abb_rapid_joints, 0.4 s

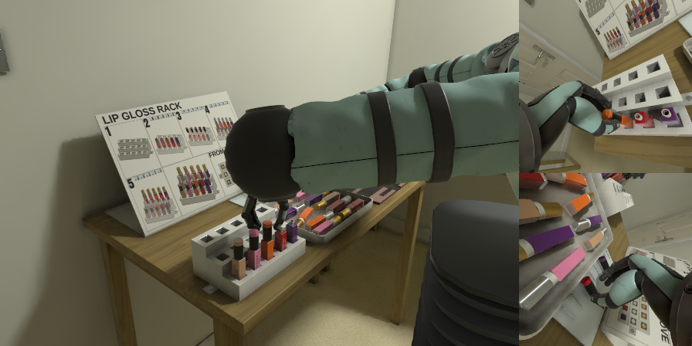R joints 51 66 -61 85 109 -38 -56, 565 -294 41, 35 -11 -93, 30 95 0, 25, tips 13 21 105, 18 59 105, 3 59 105. L joints 81 38 -84 112 77 -110 147, 469 56 103, -1 0 -100, -96 -26 1, 23, tips 13 -22 104, 18 -57 105, 3 -58 105. Torso joints 248. Base. Camera 225 652 466, 37 -85 -37, -92 -40 0
T_ROB_R: MoveAbsJ [51.2,65.8,-60.9,84.6,108.8,-37.6,-55.6], vmax, fine, tool0;
T_ROB_R: g_MoveTo 25.5;
T_ROB_R: Set_thumb [13.1,20.6,104.6];
T_ROB_R: Set_index [17.7,58.7,105.5];
T_ROB_R: Set_middle [3.0,58.6,105.0];
T_ROB_L: MoveAbsJ [81.3,38.2,-84.3,112.2,77.2,-110.3,146.5], vmax, fine, tool0;
T_ROB_L: g_MoveTo 23.3;
T_ROB_L: Set_thumb [12.9,-21.5,104.1];
T_ROB_L: Set_index [17.8,-56.9,104.7];
T_ROB_L: Set_middle [3.1,-58.0,105.2];
Set_torso [247.8];
Set_base [0.0,0.0,0.0];

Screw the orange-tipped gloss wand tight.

T_ROB_R: MoveAbsJ [51.1,65.8,-60.8,84.6,108.9,-37.6,-55.7], vmax, fine, tool0;
T_ROB_R: Set_thumb [13.0,20.7,104.6];
T_ROB_R: Set_middle [3.0,58.5,105.1];
T_ROB_L: MoveAbsJ [81.3,38.2,-84.4,112.4,77.3,-110.5,146.5], vmax, fine, tool0;
T_ROB_L: g_MoveTo 21.1;
T_ROB_L: Set_thumb [12.9,-23.6,104.1];
T_ROB_L: Set_middle [3.1,-55.0,105.2];
